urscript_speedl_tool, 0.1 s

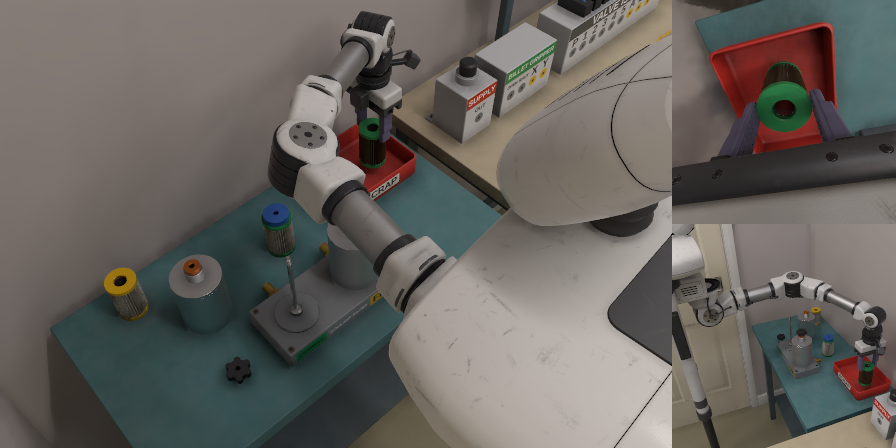R 33 971 1027, 0 100 0, 65 0 -76, 55. Base. Camera 1091, -3 78 63, 100 4 0

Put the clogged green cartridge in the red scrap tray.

speedl(in_tool([0.003, 0.000, 0.045, 0.00, 0.00, 0.00]), a=5)
rq_move(150)
set_base([0.000, 0.000, 0.00])
